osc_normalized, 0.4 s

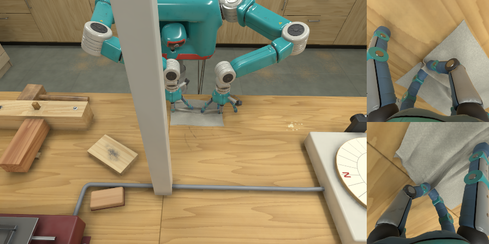R 372 14 870, 0 0 -100, 100 3 0, 0, tips 0 -4 124, 84 0 118, 0 9 124, -85 0 118. L 378 223 867, 0 0 -100, 100 4 0, 0, tips 0 7 120, 75 0 122, 0 -6 119, -76 0 121. Camera 1118 84 1642, -65 -2 -76, -3 100 0

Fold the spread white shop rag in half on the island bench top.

[-0.158, -0.002, 0.339, 0.000, 0.000, 0.000, 1.00, 0.000, 0.000, 0.000, 0.008, 0.000, -0.008, 0.000, 0.000, 0.000, 0.000, 0.000, 0.000, -0.154, -0.013, 0.351, 0.000, 0.000, 0.000, 1.00, 0.000, 0.000, 0.000, 0.000, 0.000, 0.000, 0.000, 0.000, 0.000, 0.000, 0.000, 0.000]
